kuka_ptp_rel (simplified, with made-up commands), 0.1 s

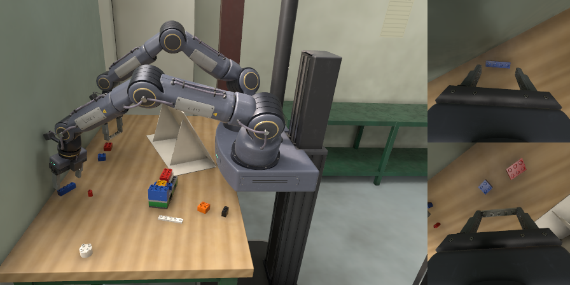R joints -24 65 -40 68 19 56 16, 602 -167 917, 0 0 -100, -39 -92 0, 79. L joints -4 76 2 48 -19 43 -18, 703 93 852, 25 -16 -96, -52 -85 0, 76. Torso joints 592. Base. Camera 272 997 1439, -7 -90 -43, -100 6 4

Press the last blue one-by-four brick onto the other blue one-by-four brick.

R: GRIP(69.1)
